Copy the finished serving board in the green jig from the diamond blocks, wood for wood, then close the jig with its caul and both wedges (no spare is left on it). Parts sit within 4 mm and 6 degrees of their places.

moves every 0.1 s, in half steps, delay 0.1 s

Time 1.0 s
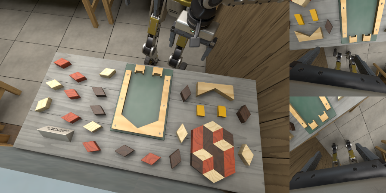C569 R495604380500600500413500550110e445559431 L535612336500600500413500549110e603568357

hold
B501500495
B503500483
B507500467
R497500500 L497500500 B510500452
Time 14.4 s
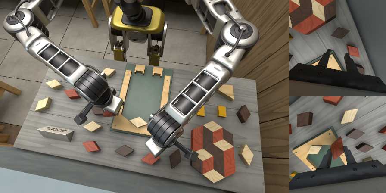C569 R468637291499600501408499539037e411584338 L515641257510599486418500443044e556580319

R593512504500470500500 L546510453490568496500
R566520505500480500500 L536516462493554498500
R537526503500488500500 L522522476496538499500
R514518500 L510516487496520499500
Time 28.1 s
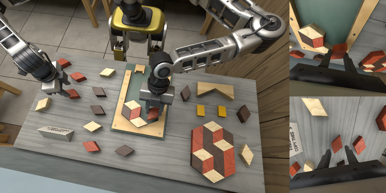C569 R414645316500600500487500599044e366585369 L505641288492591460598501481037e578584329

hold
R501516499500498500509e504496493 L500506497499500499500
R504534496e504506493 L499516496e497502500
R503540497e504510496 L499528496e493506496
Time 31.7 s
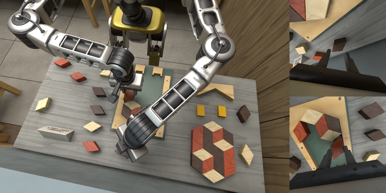C569 R481642310500600500402500519037e415584338 L477645255466592479552499415044e547589317

R499506501 L501516501500500503509
R499516501 L504532501
R499530501 L503540500
R499538499 L501534499
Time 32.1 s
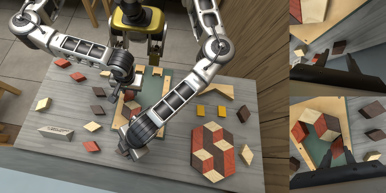C569 R481644311500600500402500519037e414585338 L477649255465591479552500415053e547591317

R496536496 L499526501
R493526496499500501500 L500514500
R493514496 L500506500
R496508496
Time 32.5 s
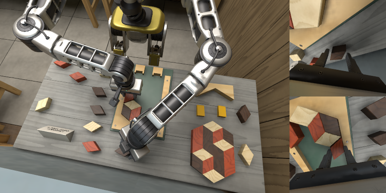C569 R480651310499600500402499519037e414588338 L477654255465591479552500415053e547594317

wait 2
R497500500
hold
R497500500500500500510 L499500501500500500460
R497500500500500500507 L499500501500500500460
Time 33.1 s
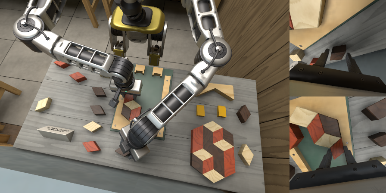C569 R480652309500600500402500519037e414589338 L477654255465591479552500415053e547594317

L500500500500500500460
L501500499500500500490
R500496500 L501500499500500500490
R503476503 L500500500500500500490
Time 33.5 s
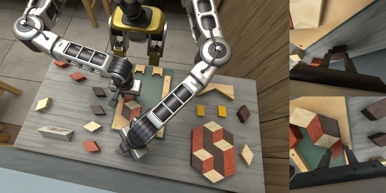C569 R479652309500600500402500519044e413589338 L477654255465591479552500415037e547594317

R499456501501506501500
R482452481504530499500
R464460457510554496500
R457476444511568495500
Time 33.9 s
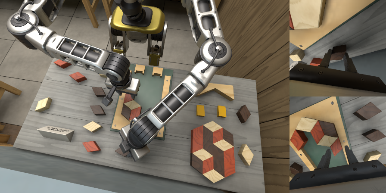C569 R477643307501600502406500533044e413585338 L477654255465591479552500415037e547594317

R456490443510574493500
R458498446510574490500
R461500448509574489500 L500498500
R465500450506574489500 L500482500
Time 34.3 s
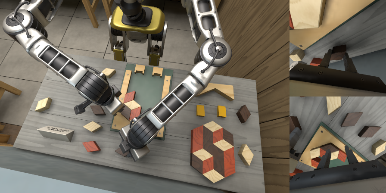C569 R467641295510599508437500578044e409585339 L477654255465591479552500415037e547594317

R465500450504574487500 L501462501500502500500
R465500447504572487500 L505442511500508500500
R465498447502572487500 L514434523500516500500
R465498447499574487500 L523444541500536500500
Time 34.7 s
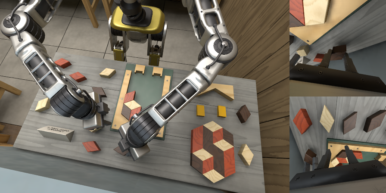C569 R460641283522597503488500599044e406587340 L478645257464591480548500413037e549591317

R463500444497574486500 L532460556503554500500
R460500441496574487500 L533476560503560500500
R459498440495574489500e483492505 L532486558500562500500
R456502437492570489500e487496504 L532494558500562500500
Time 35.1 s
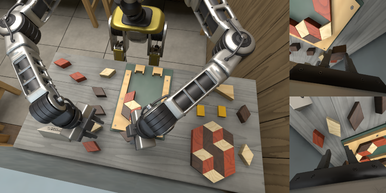C569 R452641271529595486543500590044e401588342 L484637268459591495512500401037e559588319

R454506438490564490500 L533496557500562500500
R463518453493550493500 L533500557500562500500
R475522468496534496500 L534504559501562499500
R490516484496518499500 L534508556501556499500
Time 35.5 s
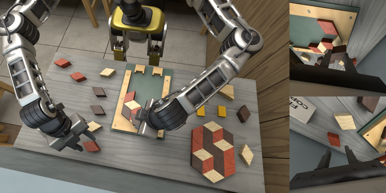C569 R443643259525592469577500564044e400589342 L492636281461591514466499406037e565589322

L532514550500548500500
R499500501 L525520537501538501500
L514524523501526501500
R500500500 L507516510501512499500
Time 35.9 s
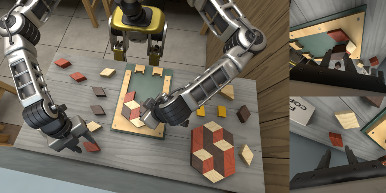C569 R442644258524591467580501560044e400590342 L498640290468591526437500423037e569591324

hold
hold
hold
R501518499503500500509 L499508499499500501500
R506534497503498500500 L497514497497500500500
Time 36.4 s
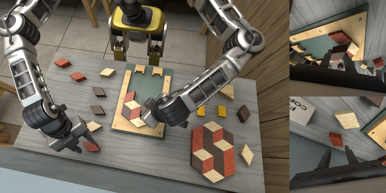C569 R442644258524591467580501560044e400590342 L498641291469591527434501425037e569591324

R504542499 L499520499
R501538499 L500524500
R500528500 L500528500
R500516500 L501530499
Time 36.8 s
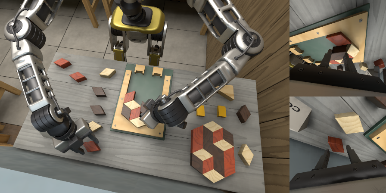C569 R443652258524592468579500561053e402594342 L498645291469592526434500425037e569593324

L500526500
R500502500 L500520500
L500512500
L500506500
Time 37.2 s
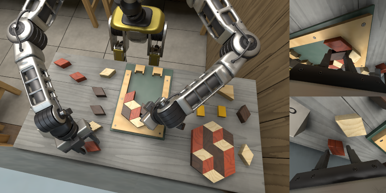C569 R443654258524592468579500561053e403595342 L498651291469592526434500425037e569595324

hold
hold
R500500500500500500460 L500504500500500500510
R500500500500500500460 L500504500500500500507
R500500500500500500461 L500502500
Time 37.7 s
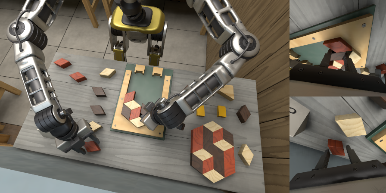C569 R443654258524592468579500561039e403595342 L498651291469591527434500425047e569596324

hold
L500498500485498496500
L501494499458498485500e528468509
L501490501444496479500
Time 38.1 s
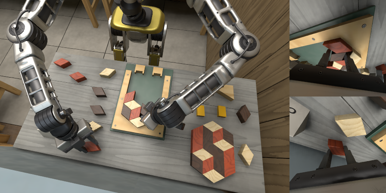C569 R443654258524592468579500561037e402595342 L498652291470593522435497424044e570595325

L499490501444492482500
L496492496458494488500
L492496489480496494500
R500490500 L488500484
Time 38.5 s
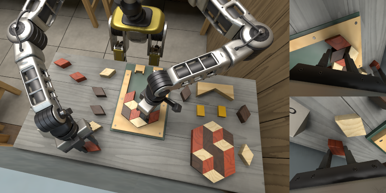C569 R443654258524592468579500561037e402595342 L498650291483597484436477427044e574589326

R500470500 L488502484
R508448506500498500500 L489500489
R524430516500490500500 L494500491
R548432529500480500500 L499498499
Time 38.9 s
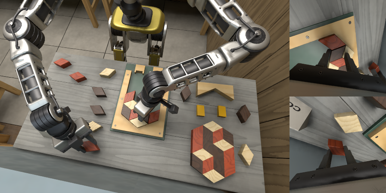C569 R443648258524592468579500561037e401592342 L495650288484597482437476427044e571589324

R571450545501466499500 L503496503
R588472557501456499500 L508482503
R594484562500450500500 L514462503500502500500
R595492564500446500500 L540456501501506499500
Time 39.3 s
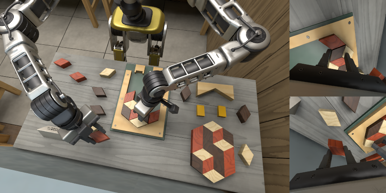C569 R457637268532592475563500578037e401587342 L496648288483597482437476427044e572589325

R595498564501442499500 L583468500504510496500
R595500564501442499500 L616484499506514494500
R594500565500442500500 L627494499506518494500
R591500565499442499500 L630500499504522493500
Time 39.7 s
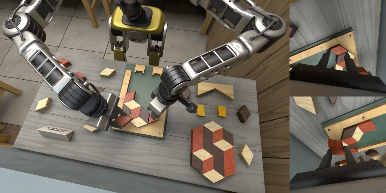C569 R478636281539591490525500597037e407588339 L512641288485598486431479431044e583586332

R591500562499446499500 L630502499506522492500
R587504561500452500500 L630502499506522492500
R580510556500460500500 L632500498506524492500
R560518542501470499500 L632500498504524490500e533490546
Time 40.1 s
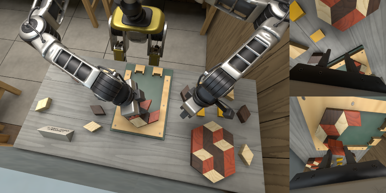C569 R498636295540591506484500599037e420589337 L540641288488599492420485442044e596585345

R539524526501480499500 L630502499504524490500
R518522513500490500500 L632502498504524490500
L632500498504524490500
L629500498503522492500
